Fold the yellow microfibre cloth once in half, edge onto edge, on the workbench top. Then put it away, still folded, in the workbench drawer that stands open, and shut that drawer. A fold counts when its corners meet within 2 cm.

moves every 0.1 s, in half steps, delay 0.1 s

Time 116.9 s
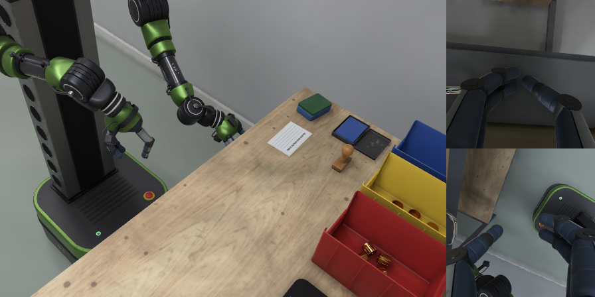C546 R462697432513599499402513517048t500467646i512532647m488532647e363652479 L545732469567544440566500575005t500511646i512490647m488489647e458655548

L456494537t500511500i500489500m500489500
L457494538t500504500i500496500m500497500
L458492541t500510500i500490500m500490500
L459490539t500503500i500497500m500497500
L457488538t500511500i500489500m500489500
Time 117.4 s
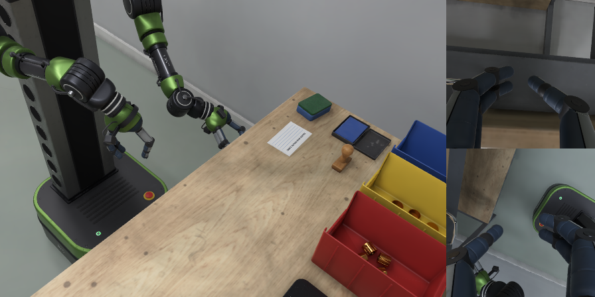C546 R462697432513599499402513517048t500467646i512532647m488532647e363652479 L537731476567544440566500575019t500519646i512482647m488483647e454654556

L457488538t500503500i500497500m500497500
L454486539t500510500i500490500m500490500
L455484541t500502500i500497500m500497500
L454482539t500510500i500489500m500489500
L457484535t500502500i500497500m500497500
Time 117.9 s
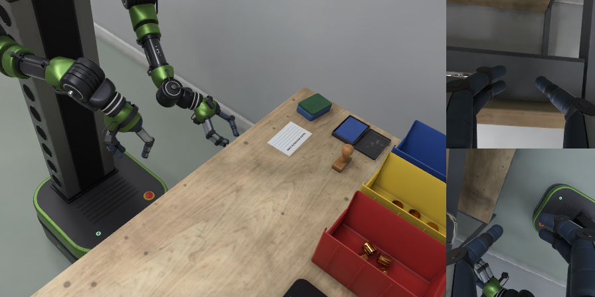C546 R462697432513599499402513517048t500467646i512532647m488532647e363652479 L527728485567544440566500575041t500530646i512472647m488472647e448652570

L464486528t500510500i500490500m500490500
L472488524t500516500i500484500m500484500
L480490517t500523500i500477500m500477500
L486492512t500527499i500473499m500473499
Lt500528499i500475499m500472499
